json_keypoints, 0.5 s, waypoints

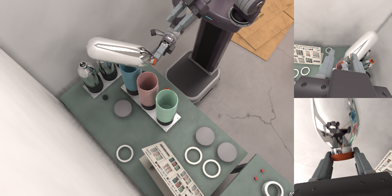R 511 49 578, 96 25 12, 17 -19 -97, 50. L 463 101 843, 80 -18 -57, -22 -98 0, 40. Base. Camera 904 447 1574, -22 -27 -94, -71 70 -4
{"right": {"points": [396.1, 18.8, 564.5, 505.6, 55.5, 612.2, 517.2, 42.1, 544.7]}, "left": {"points": [367.5, 123.0, 911.1, 456.8, 71.6, 842.6, 470.1, 130.6, 842.4]}, "base": [0.0, 0.0, 0.000]}

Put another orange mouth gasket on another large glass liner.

{"right": {"points": [405.1, 25.5, 529.5, 505.3, 75.4, 582.1, 525.3, 54.6, 529.7]}, "left": {"points": [367.2, 123.0, 911.3, 456.5, 71.7, 842.7, 469.8, 130.6, 842.6]}}
